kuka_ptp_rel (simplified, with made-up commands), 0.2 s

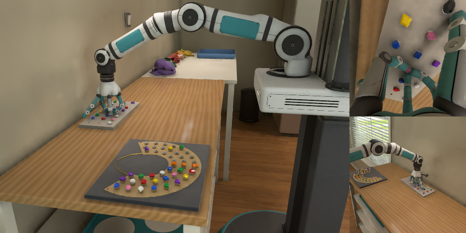R joints 6 70 48 0 62 -158, 778 -68 15, -1 0 -100, -88 47 0, 10, tips 0 -12 132, 110 -35 132, 8 11 132, -8 10 132, -111 -36 131. Torso joints 672. Base. Camera 257 1076 444, 18 -92 -34, -98 -19 -1

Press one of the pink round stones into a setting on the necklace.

PTP_REL {A1 -0.01, A2 -0.31, A3 0.30, A4 0.00, A5 0.01, A6 0.01}
GRIP(0.0)
SET_thumb({thumb_x 0.0, thumb_y 1.2, thumb_z -1.1})
SET_index({index_x -3.0, index_y 0.9, index_z 2.6})
SET_middle({middle_x -1.0, middle_y -0.9, middle_z -0.7})
SET_ring({ring_x 0.7, ring_y -1.0, ring_z -1.1})
SET_little({little_x 3.5, little_y 1.6, little_z 2.9})
